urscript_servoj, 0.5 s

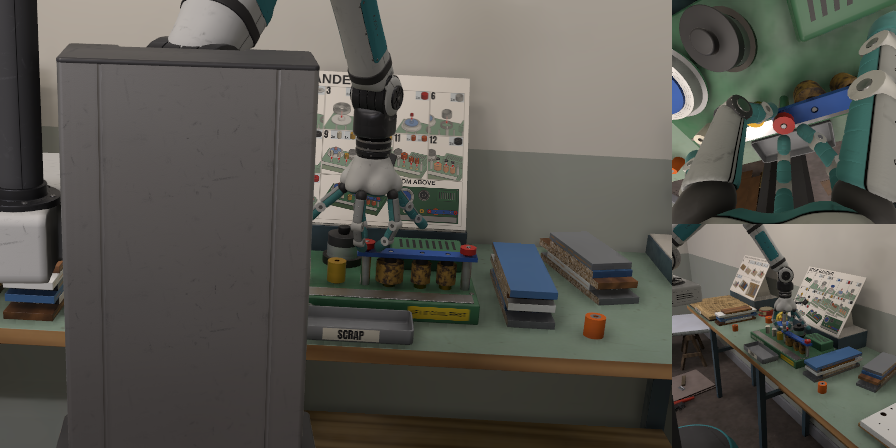R joints 35 41 107 0 32 136, 480 -293 82, 0 0 -100, -99 -15 0, 35, tips 0 -26 146, 111 -36 131, 15 21 147, -15 21 147, -113 -37 129. Torso joints 830. Base. Camera -1178 -19 646, 94 -12 -31, -11 -99 5
servoj([0.6110, 0.7090, 1.8641, 0.0036, 0.5663, 2.3814])
rq_move(198)
set_thumb([0.000, -0.026, 0.146])
set_index([0.111, -0.036, 0.131])
set_middle([0.015, 0.021, 0.147])
set_ring([-0.015, 0.021, 0.147])
set_little([-0.113, -0.037, 0.129])
set_torso([0.830])
set_base([0.000, 0.000, 0.0000])

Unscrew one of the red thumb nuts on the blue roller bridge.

servoj([0.6108, 0.7096, 1.8625, 0.0028, 0.5693, 2.9227])
set_index([0.113, -0.037, 0.130])
set_little([-0.112, -0.037, 0.129])
